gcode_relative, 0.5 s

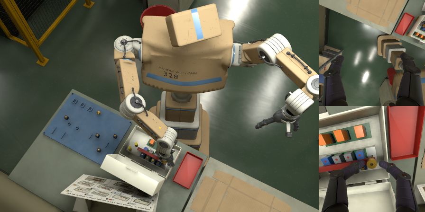R 432 -66 111, 0 0 -100, 60 80 0, 32, tips 0 -25 145, 0 24 146. L 378 375 517, 0 0 -100, 0 -100 0, 126, tips 0 75 146, 0 -74 147. Base. Camera 882 -37 1718, -43 -5 -90, -8 100 -1

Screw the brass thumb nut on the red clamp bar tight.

T1 G91 G1 X-0.4 Y-0.1 Z-0.2 A0.1 B0.0 C56.6 S33.0
